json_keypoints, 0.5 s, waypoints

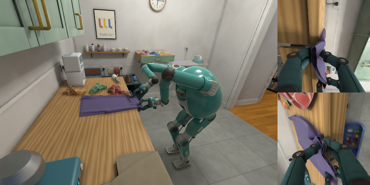R 568 -61 898, 77 0 -64, -64 0 -77, 0, tips 0 -12 146, 12 4 147, -12 4 147. L 565 61 895, 100 0 -3, 3 0 100, 0, tips 0 -5 141, 12 -21 145, -12 -21 145. Base. Camera 798 896 1433, -24 -86 -44, -97 25 3
{"right": {"points": [476.0, -61.0, 975.1, 574.5, -60.8, 905.7, 561.7, -60.8, 890.4], "thumb": [0.0, -12.2, 146.0], "index": [11.5, 3.9, 147.0], "middle": [-11.5, 4.1, 146.6]}, "left": {"points": [444.7, 60.4, 898.5, 565.0, 60.5, 905.0, 564.4, 60.5, 885.0], "thumb": [0.0, -5.2, 141.4], "index": [11.5, -21.4, 145.4], "middle": [-11.5, -21.3, 145.3]}, "base": [0.0, 0.0, 0.000]}

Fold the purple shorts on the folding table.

{"right": {"points": [468.7, -61.1, 993.8, 572.0, -60.8, 931.8, 560.3, -60.8, 915.6], "thumb": [0.0, 9.9, 134.0], "index": [11.5, -13.3, 137.8], "middle": [-11.5, -12.1, 138.4]}, "left": {"points": [446.6, 61.0, 930.0, 567.0, 61.0, 927.6, 564.9, 60.9, 907.7], "thumb": [0.0, -23.9, 128.3], "index": [11.5, -3.2, 138.8], "middle": [-11.5, -3.6, 139.1]}, "base": [0.5, 0.0, 0.000]}
